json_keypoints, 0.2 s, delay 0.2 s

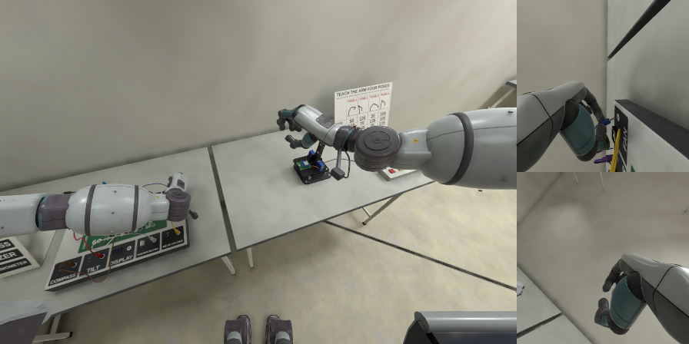R 574 -82 394, 51 49 -71, 50 50 71, 6, tips 24 39 133, 26 77 135, 9 54 93. L 582 417 75, 24 78 -58, -97 19 -13, 0, tips 24 -44 133, 28 -69 135, 9 -56 78. Base. Head 0 51. Camera 132 0 741, 63 0 -78, 0 -100 0
{"right": {"points": [513.0, -140.9, 479.3, 567.3, -88.4, 385.2, 580.4, -75.3, 403.7], "thumb": [24.2, 39.1, 133.2], "index": [26.3, 77.1, 135.4], "middle": [8.8, 54.1, 92.7]}, "left": {"points": [553.4, 323.5, 145.2, 571.9, 419.0, 74.2, 591.3, 415.1, 76.8], "thumb": [23.7, -43.6, 132.7], "index": [28.2, -68.6, 134.8], "middle": [8.9, -55.6, 78.4]}, "base": [0.0, 0.0, 0.000], "head": [0.000, 0.888]}

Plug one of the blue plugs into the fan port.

{"right": {"points": [513.3, -140.9, 479.2, 567.4, -88.4, 385.0, 580.7, -75.2, 403.6], "thumb": [24.1, 39.1, 133.2], "index": [26.3, 77.0, 135.5], "middle": [8.8, 54.0, 92.5]}, "left": {"points": [552.0, 320.6, 136.4, 571.4, 416.0, 65.6, 590.8, 412.2, 68.5], "thumb": [25.8, -53.1, 128.6], "index": [29.2, -59.8, 130.4]}, "base": [-0.1, 0.2, 0.000], "head": [-0.001, 0.885]}
